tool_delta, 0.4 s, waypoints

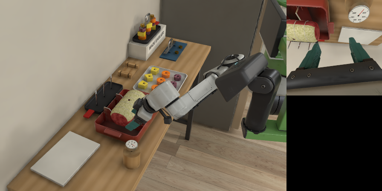R -24 832 932, -51 81 29, -26 18 -95, 72. Base. Camera 1903, 1 61 79, 100 -2 0

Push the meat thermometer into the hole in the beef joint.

R523559466499521536500 B500500500
